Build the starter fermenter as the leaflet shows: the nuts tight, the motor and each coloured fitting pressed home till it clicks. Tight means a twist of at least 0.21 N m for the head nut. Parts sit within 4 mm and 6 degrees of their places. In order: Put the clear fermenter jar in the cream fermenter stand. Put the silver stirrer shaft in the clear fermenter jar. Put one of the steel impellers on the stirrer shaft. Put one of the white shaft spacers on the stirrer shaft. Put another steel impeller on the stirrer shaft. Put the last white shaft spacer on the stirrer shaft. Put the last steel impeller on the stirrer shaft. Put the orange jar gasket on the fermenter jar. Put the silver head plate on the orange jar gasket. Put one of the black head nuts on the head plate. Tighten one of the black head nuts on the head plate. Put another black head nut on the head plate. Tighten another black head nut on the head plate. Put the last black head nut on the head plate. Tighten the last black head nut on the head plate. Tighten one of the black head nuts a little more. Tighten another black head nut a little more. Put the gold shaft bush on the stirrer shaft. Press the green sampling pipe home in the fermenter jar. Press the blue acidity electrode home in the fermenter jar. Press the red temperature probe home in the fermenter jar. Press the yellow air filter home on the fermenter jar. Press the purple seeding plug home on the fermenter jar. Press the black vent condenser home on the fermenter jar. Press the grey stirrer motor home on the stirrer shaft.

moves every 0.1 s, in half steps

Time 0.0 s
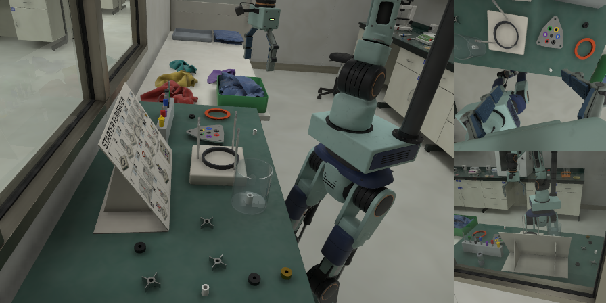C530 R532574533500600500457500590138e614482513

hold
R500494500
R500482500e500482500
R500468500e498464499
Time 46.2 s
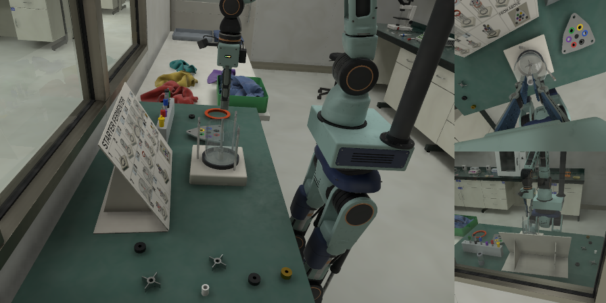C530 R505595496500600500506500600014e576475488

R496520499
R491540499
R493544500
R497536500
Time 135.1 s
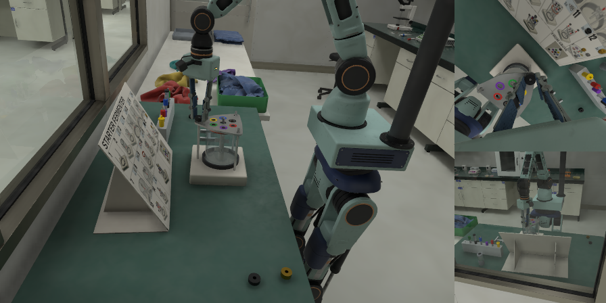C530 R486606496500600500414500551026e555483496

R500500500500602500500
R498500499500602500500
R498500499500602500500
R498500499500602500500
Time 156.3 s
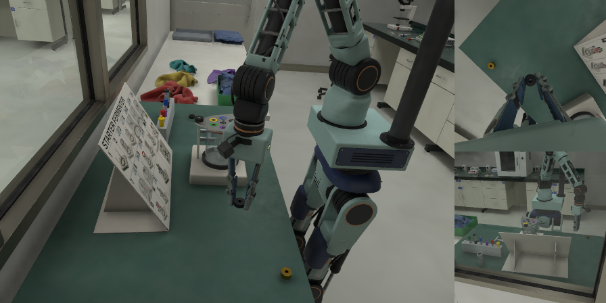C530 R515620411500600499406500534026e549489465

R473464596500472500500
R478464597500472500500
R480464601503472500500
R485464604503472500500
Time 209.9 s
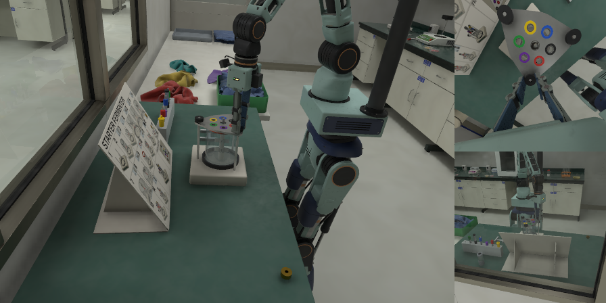C530 R517607481500600500559500581026e568480525

R500500503500608500500
R500500503500610500500
R500500503501610498500
R500500503500610500500
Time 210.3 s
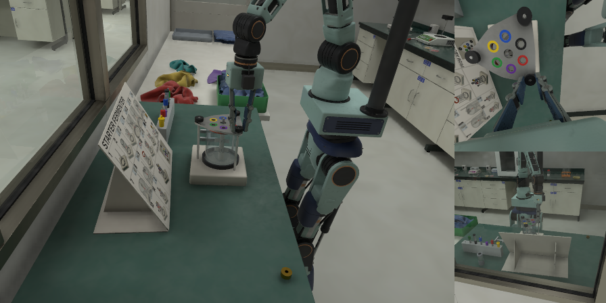C530 R517607481500600500599500511026e570480522

R500500503500610500500
R500500503501608498500
R499500502501602498500
R499500502501564498500
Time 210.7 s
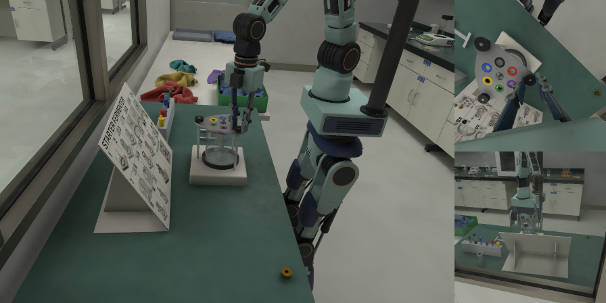C530 R517607481500600500577500437026e572480519

hold
hold
R499500502500500500500
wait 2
R499500502500498500514
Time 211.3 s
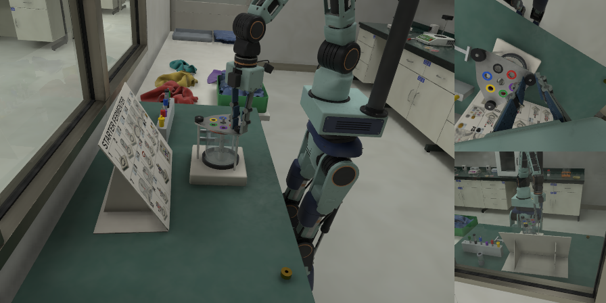C530 R517607481500600500570500428026e572480519

R499500502500490500511
R500500500500452500500
R501500498500412500500
R500500500500392500500
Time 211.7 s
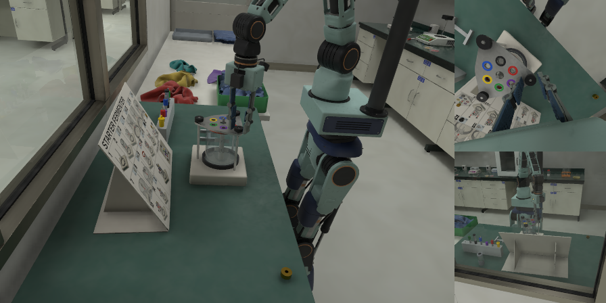C530 R517607481500600500590500456038e571480520

R499500502500388500500
R500500500500390500500
R500500500500390500500e487500518
R500500500500388500500
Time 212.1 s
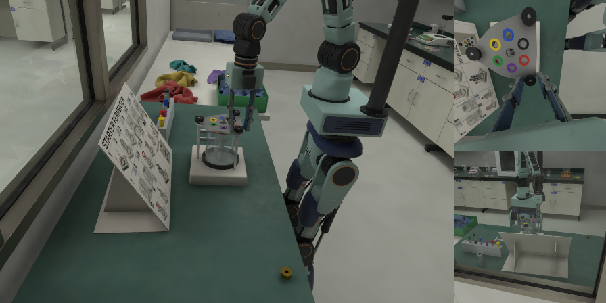C530 R517607481500600500593500538038e569480523

R500500500500388500500
R501500498500390500500
R501500498500390500500
R500500500500390500500
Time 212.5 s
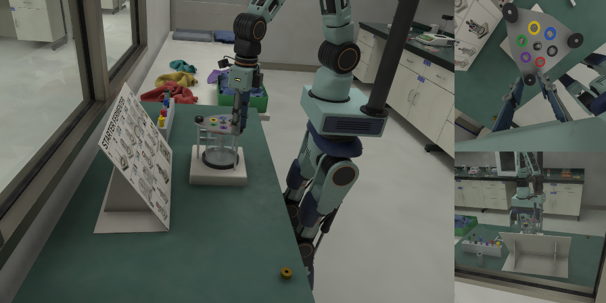C530 R517607481499600500534500594038e567480526

R500500500500390500500
R500500500501390498500
R500500500501388498500
R500502500500390500500e481506523
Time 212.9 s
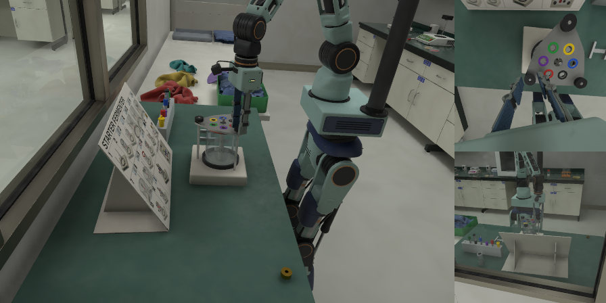C530 R517607481500600500453500588038e564481529

R500500500500388500500
R500500500500392500500
R498500499498390499500
R500500500500390500500
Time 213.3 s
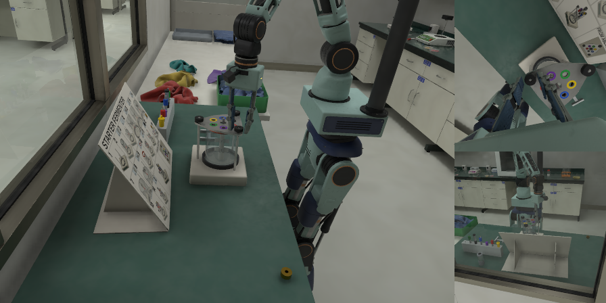C530 R517607481500600500403500524038e560482534

R500500503500390500500
R502500501500390500500
R500500500500390500500
R500502500500392500500e470518532
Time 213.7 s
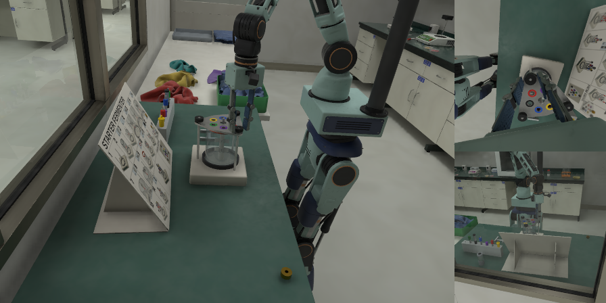C530 R517607481500600500417500444038e556484540

R500502500500388500500
R500502500500390500500
R500500500500390500500
R500500500500390500500
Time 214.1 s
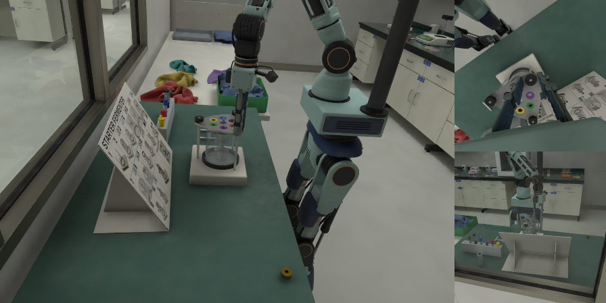C530 R517607481500600500487500401038e549489547

R499500502500400500500
R500500500500438500500
R501500498500476500500
hold
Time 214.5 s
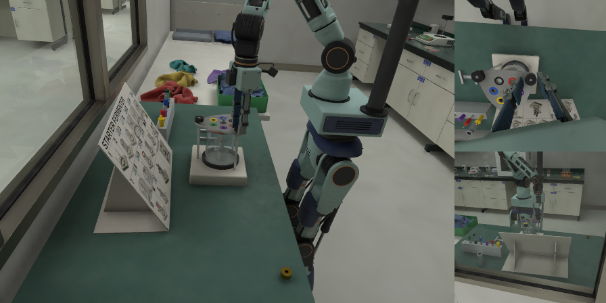C530 R517607481500600500535500406038e545493552

hold
R500500500500506500462
R500500500500516500500
R500500500500552500500
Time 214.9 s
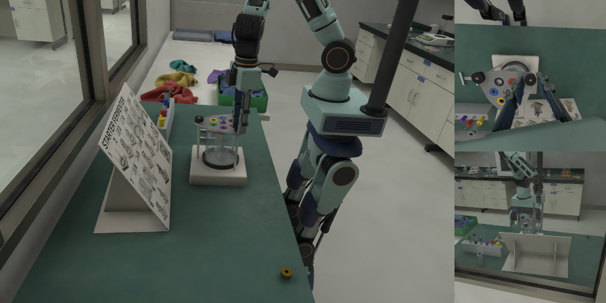C530 R517607481500600500530500405029e546492551

R500500500500590500500
R499500502500606500500
R499500502500610500500
R500500503500610500500
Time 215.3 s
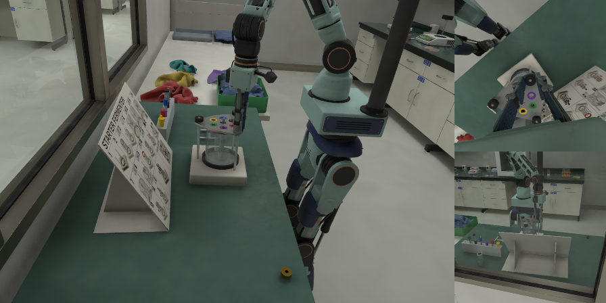C530 R517607481500600500458500409027e552487544

R500500503500610500500
R500500503500610500500
R500500503502610501500
R500500503503610500500e519490477
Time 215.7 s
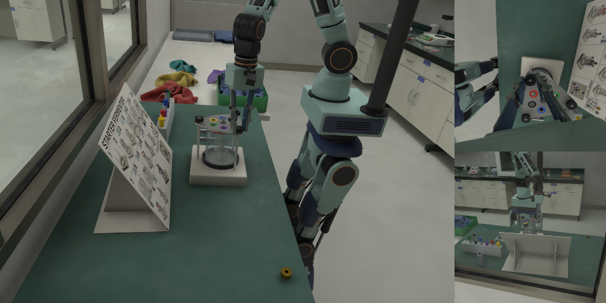C530 R517607481500600499404500471027e558483537

R500500503501608498500
R500500503500610500500
R502500504500610500500
R502500504501610498500
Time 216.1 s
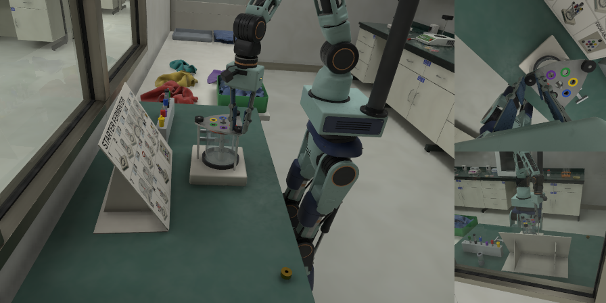C530 R517607481500600499414500551027e562481533

R503500502501610498500
R503500502501610498500
R503500502501608498500
R503500502501610498500
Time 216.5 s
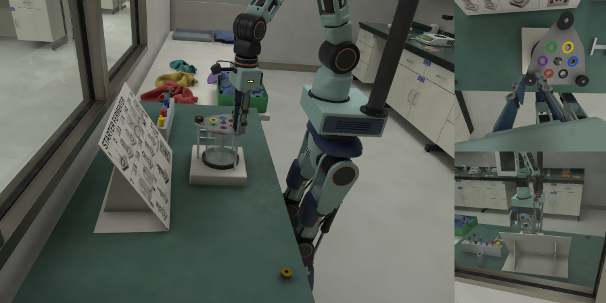C530 R517607481499600500478500598027e565481528

R503500502500612500500
R503500502500610500500
R503500500500610500500
R503500500500610500500
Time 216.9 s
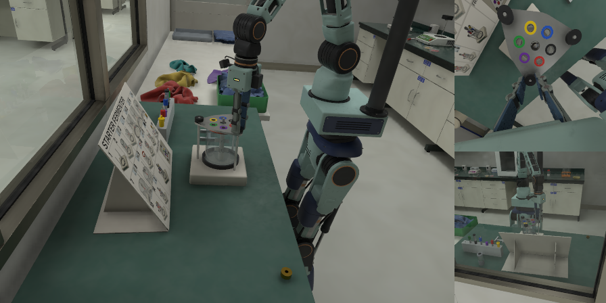C530 R517607481499600500559500581027e568480524

R502502501498610499500
R502502501498612499500
R502502501500610500500
R502500501500610500500e506500492
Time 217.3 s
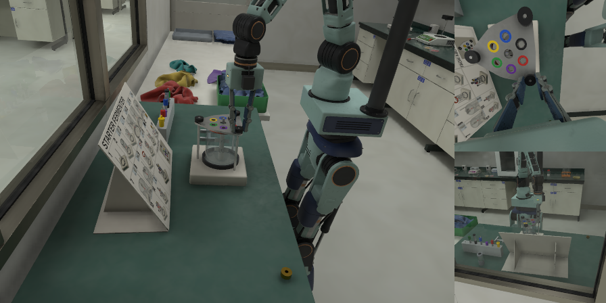C530 R517607481500600500599500512026e570480521

R502500501500612500500
R500500500501610498500
R501500498501602498500
R500500500500562500500
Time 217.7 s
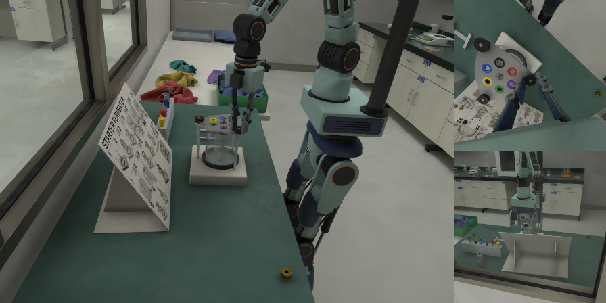C530 R517607481500600500577500436026e571480519

R500500500500524500500
hold
hold
R500500500500498500514
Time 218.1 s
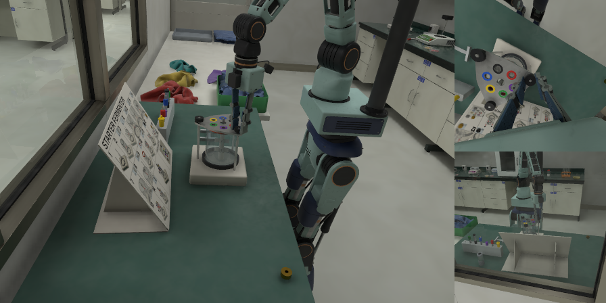C530 R517607481500600500570500428026e572480519

R500502500500490500511
R502502501500452500500
R502500501500412500500
R500498500500392500500
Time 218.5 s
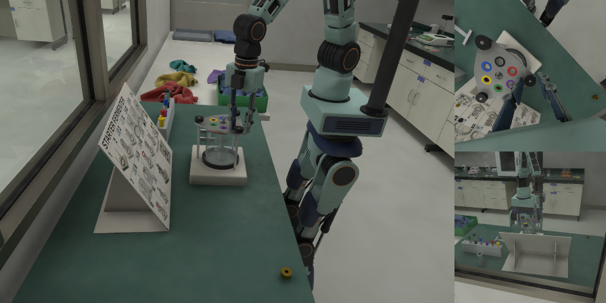C530 R517607481500600500590500456038e571480520

R497500500500388500500
R498500499500390500500
R500500500500390500500
R500500500500390500500
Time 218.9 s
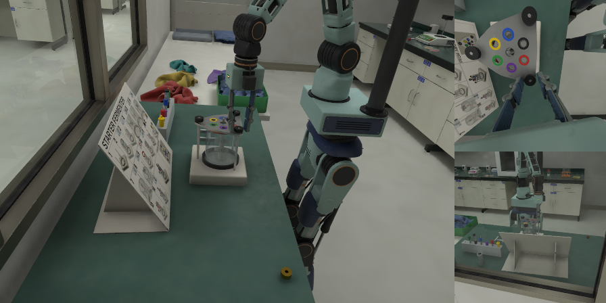C530 R517607481500600500592500538038e569480523

R500500500500392500500
R500500500500392500500
R502498501500388500500e485502521
R500500500500390500500
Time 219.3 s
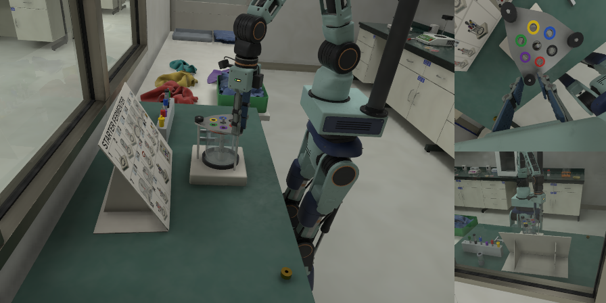C530 R517607481499600500534500594038e567480526

R499502502500388500500
R498502499501390498500
R498500499501390498500
R498500499500390500500
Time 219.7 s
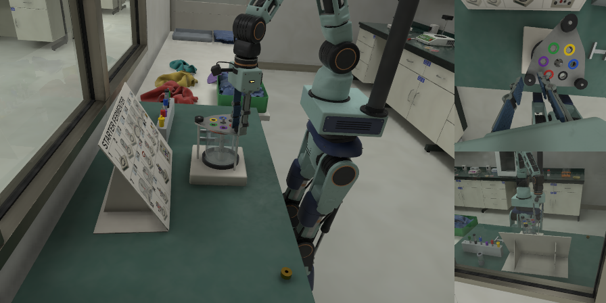C530 R517607481500600500453500588038e563481530

R500502500500390500500
R502502501500390500500
R500500500500390500500
R500498500500390500500
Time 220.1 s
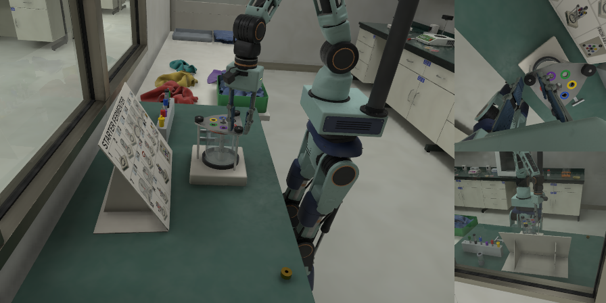C530 R517607481500600500403500524038e560482534

R500498500500390500500e478512531
R500500500500390500500
R499500502500388500500
R500500500500388500500
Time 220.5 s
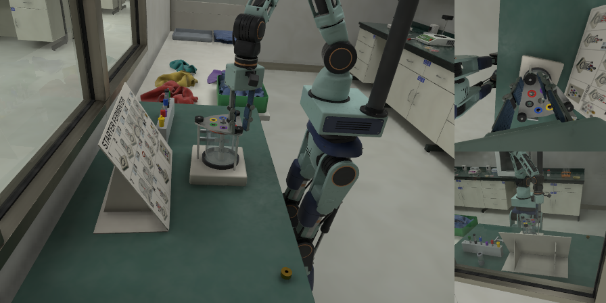C530 R517607481500600500418500443038e556485540

R501500498500392500500
R500500500500392500500
R499502502500390500500
R502502501500390500500
